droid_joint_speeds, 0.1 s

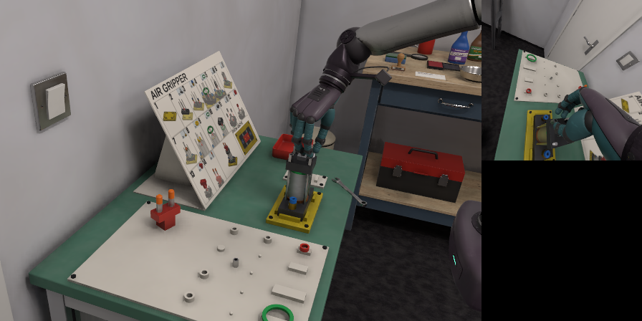R joints 38 13 22 105 36 59 -93, 471 -17 169, -1 0 -100, 52 86 -1, 15, tips 15 32 124, 23 62 126, 6 62 126, -10 40 66, -22 39 59. Torso joints 635. Base. Camera 344 881 588, 27 -85 -46, -94 -33 6

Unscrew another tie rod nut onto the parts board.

[-0.27, -0.42, -0.03, 0.43, -0.34, -1.00, 1.72, 0.85, 0.000, 0.000, 0.000, 0.000, 0.000, 0.000, 0.000, 0.000, 0.000, 0.000, 0.000, 0.000, 0.000, 0.000, 0.000, 0.000, 0.000, 0.000, 0.00]
